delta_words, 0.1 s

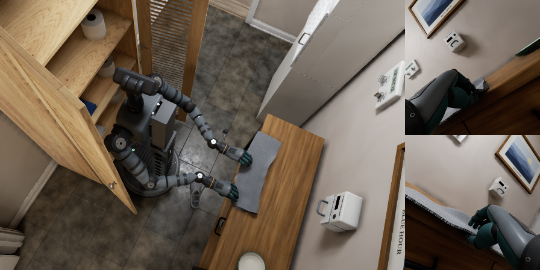R 469 1576 505, 73 58 -35, 52 -81 -26, 21, tips 15 29 124, 21 65 125, 4 65 125, -12 66 122, -27 68 109. L 383 1577 289, 73 60 -33, -54 80 25, 0, tips 15 -39 125, 20 -55 126, 3 -52 127, -13 -48 122, -28 -49 109. Camera 2402, 12 92 38, 99 -13 0

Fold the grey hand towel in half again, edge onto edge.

R left 3 up 1 away 2 close 1t500500500i500500500m500500500r500499499l500500500 L down 3 tipaway 0t502482493i499511496m501508496r500501500l500500500
